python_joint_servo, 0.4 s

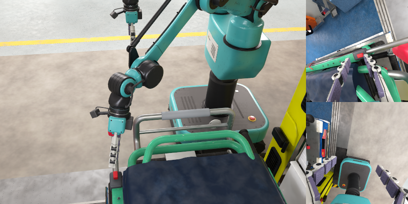R joints -26 37 134 0 90 26, 526 66 766, 0 0 -100, 0 -100 0, 116. L joints 37 68 123 -10 70 -45, 640 683 682, 17 33 -93, -15 -92 -36, 44. Torso joints 23. Camera 609 1317 1472, -11 -75 -65, -99 14 2
right.servo_j([-0.457, 0.653, 2.339, -0.001, 1.569, 0.457])
right.gripper.move(0.116)
left.servo_j([0.638, 1.188, 2.152, -0.178, 1.223, -0.788])
left.gripper.move(0.044)
torso.move(0.023)

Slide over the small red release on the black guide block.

left.servo_j([0.643, 1.302, 2.183, -0.176, 1.222, -0.793])
